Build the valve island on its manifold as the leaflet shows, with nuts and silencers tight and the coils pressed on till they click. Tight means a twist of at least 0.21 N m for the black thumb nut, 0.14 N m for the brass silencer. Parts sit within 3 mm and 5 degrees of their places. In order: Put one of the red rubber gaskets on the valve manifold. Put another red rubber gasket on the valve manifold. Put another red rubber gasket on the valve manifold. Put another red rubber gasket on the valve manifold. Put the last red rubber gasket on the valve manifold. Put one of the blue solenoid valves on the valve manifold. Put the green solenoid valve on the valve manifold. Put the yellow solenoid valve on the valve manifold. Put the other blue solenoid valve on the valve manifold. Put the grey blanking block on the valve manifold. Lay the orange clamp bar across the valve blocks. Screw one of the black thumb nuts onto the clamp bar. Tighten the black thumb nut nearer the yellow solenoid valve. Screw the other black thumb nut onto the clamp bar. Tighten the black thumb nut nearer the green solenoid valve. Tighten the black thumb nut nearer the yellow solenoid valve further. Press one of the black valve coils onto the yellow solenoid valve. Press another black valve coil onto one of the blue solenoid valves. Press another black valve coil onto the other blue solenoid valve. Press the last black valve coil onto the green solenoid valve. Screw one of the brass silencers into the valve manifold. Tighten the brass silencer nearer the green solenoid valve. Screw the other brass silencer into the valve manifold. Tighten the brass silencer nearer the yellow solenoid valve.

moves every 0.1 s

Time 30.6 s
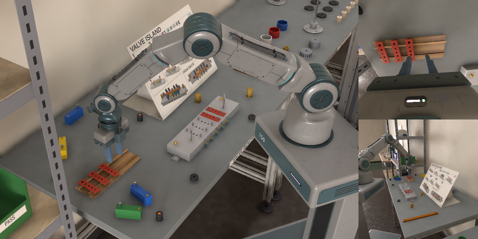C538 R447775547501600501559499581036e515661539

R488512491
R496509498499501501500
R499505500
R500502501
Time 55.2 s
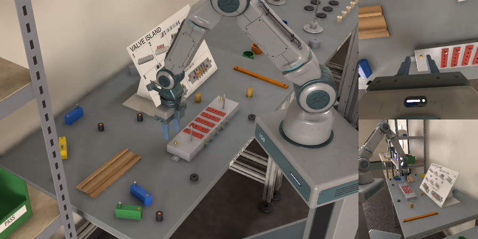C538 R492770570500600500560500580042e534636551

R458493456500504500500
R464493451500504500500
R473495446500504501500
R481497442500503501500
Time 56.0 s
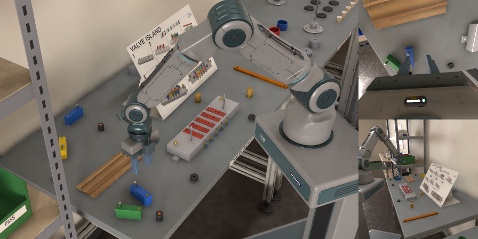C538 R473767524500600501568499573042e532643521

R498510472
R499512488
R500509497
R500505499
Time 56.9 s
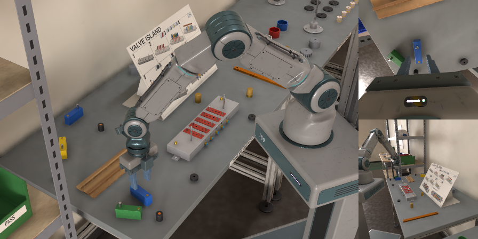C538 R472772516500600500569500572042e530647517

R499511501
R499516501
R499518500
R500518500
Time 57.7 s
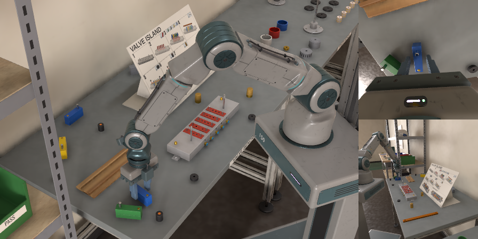C538 R472783517500600500570500572042e525654516

hold
R500499500500500500460
R500499500500500500460
R500500500500500500460
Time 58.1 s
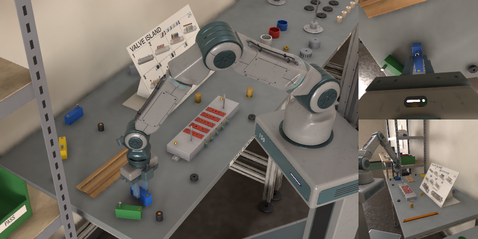C538 R472783517500600500570500572022e525654516

hold
hold
hold
R502491503
R505482509
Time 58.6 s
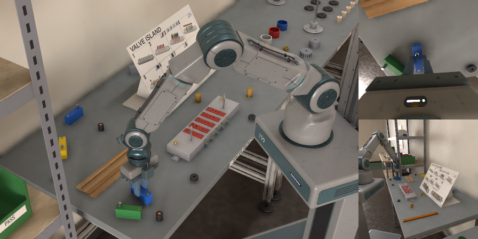C538 R472781517500600500570500572021e526653517

R514476523500498500500
R523477537500497500500
R528478546500496500500
R531480550500496499500
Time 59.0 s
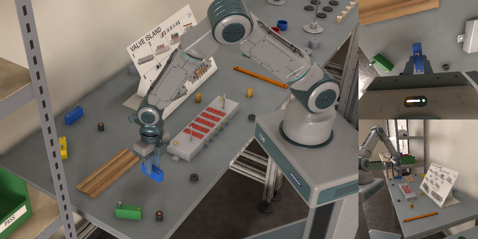C538 R482771533499600500566501575021e532642526

R532481552501496499500
R532481552501496499500
R531480551500496500500
R531481551500496500500
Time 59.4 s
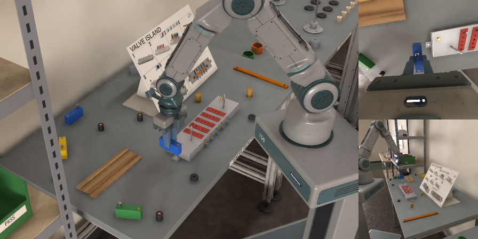C538 R496763555499600500561501579021e540631541

R531481552500497499500
R531482551500496499500
R530485549500496500500
R528492545501497500500
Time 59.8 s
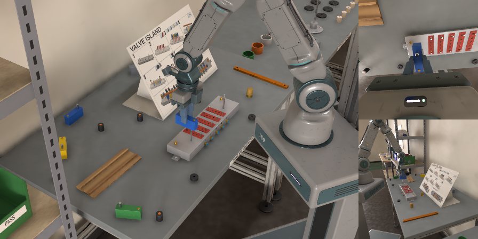C538 R508757574499600499557501582021e550624553

R521509534501498499500
R514524522500498499500
R506528512500499500500
R502523505
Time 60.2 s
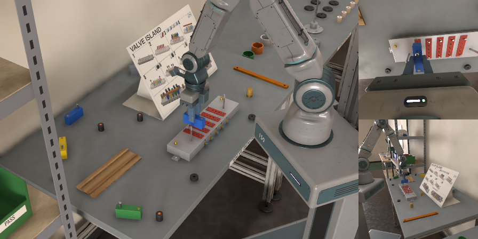C538 R514765585500600500555500583021e547627562

R501514500
R500507499
R500502500
R500501500
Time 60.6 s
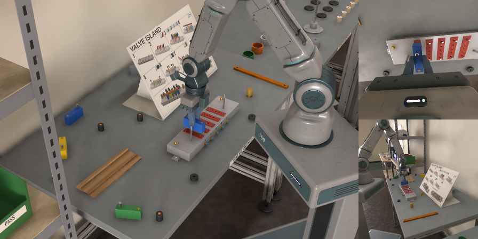C538 R514768585500600500555500583021e544629564

hold
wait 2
R500501500
R499504501
R499506501
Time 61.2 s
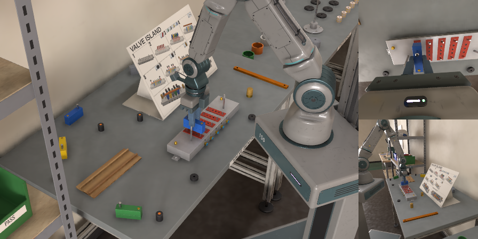C538 R514769585500600500555500583021e544630565

R500508500
R500510500
R500511500
R500508500
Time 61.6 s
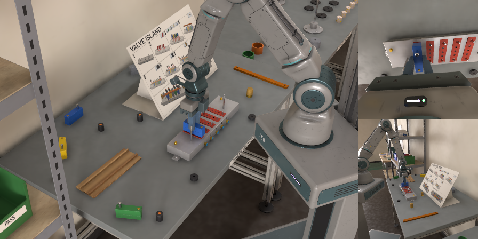C538 R514774585500600500555500583021e541633567

hold
hold
R500500500500500500510
R500500500500500500507
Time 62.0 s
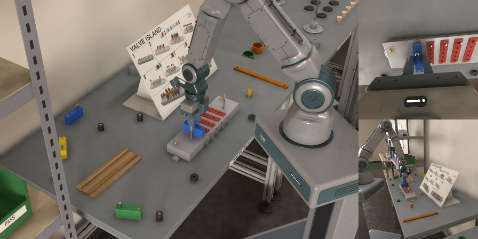C538 R514774585500600500555500583029e540633567

hold
hold
hold
hold
R500486500
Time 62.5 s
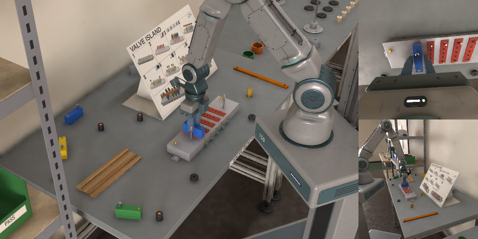C538 R514774585500600500555500583028e540633567

R499472498
R495463489500498500500
R489465479500497500500
R479478466500495500500
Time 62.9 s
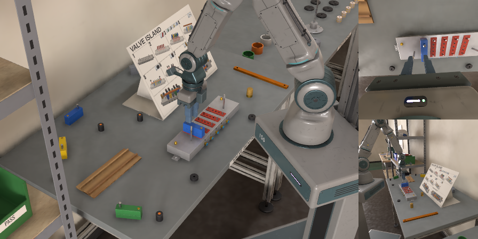C538 R511759579499600500553501585028e549625558

R473492454500493499514
R470502447500492499500
R468505444500492500500
R468506444500491500500
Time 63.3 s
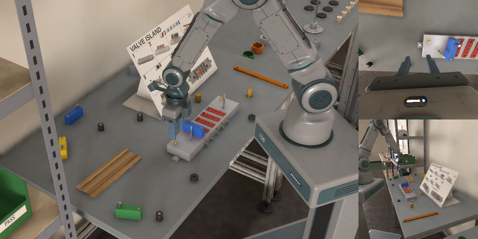C538 R498760557500600500542500591042e545627546

R468507444500491500500
R468507444500492500500
R469506444500492501500
R469506445500492501500
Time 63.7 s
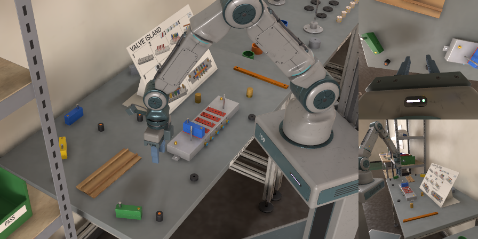C538 R484763533500600501530499595042e539633533

R468506445499491500500
R468506445499491500500
R469507445500492500500
R472509449500493501500
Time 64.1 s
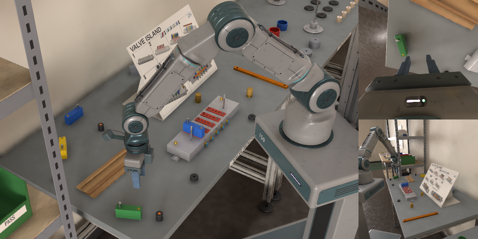C538 R470766509501600501518499598042e532643521

R475511456500493501500
R484513473
R492513488499498500500
R498510497
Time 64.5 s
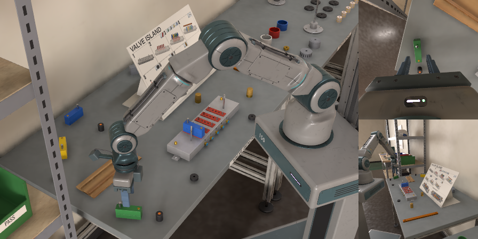C538 R465771499500600500513500599042e527652515

R499505500
R500502500
hold
hold
hold
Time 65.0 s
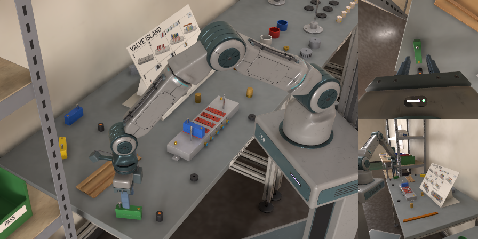C538 R464772499500600500513500599042e526653515

R500505500
R500511500
R500516500
R500518500
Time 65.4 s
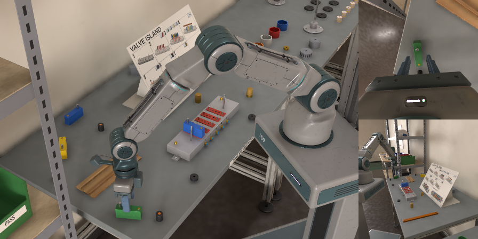C538 R464777499500600500513500599042e525655514

R500518500
R500517500
R500511500
R500505500
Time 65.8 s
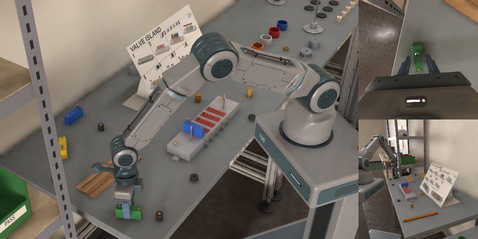C538 R464783499500600500513500599042e522660514

R500501500
hold
R500500500500500500460
R500500500500500500460
R500500500500500500460
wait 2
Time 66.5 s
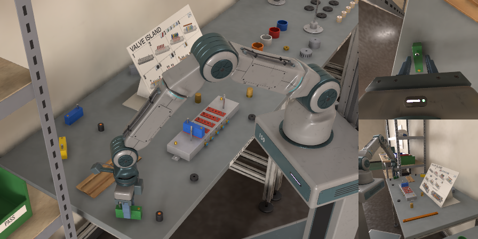C538 R464783499500600500513500599038e522660513

R500499500500500500478
hold
hold
hold
R502490504500501500500
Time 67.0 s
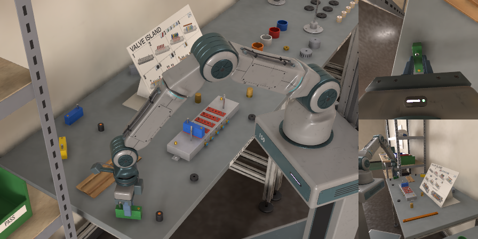C538 R465783499500600500513500599021e522660513

R506481510
R515478526500503500500
R524480541500505500500
R530482552500506500500
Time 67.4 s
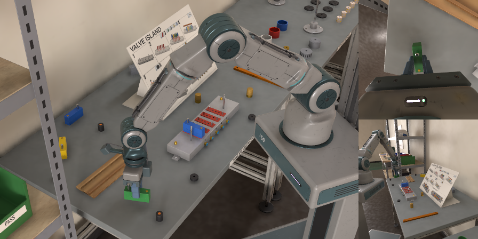C538 R472774512500600500518500598021e527650519

R533483555500506500500
R533484556500507500500
R533484555501507499500
R533485556501506499500
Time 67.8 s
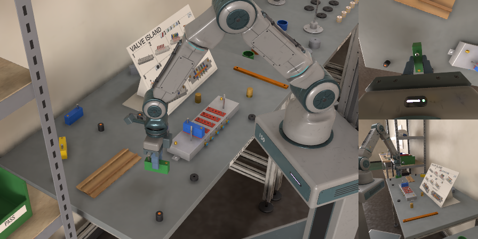C538 R486768536500600500528500596021e535637532

R533485556500506500500
R533484556500507500500
R533484556500507499500
R533484555500506499500
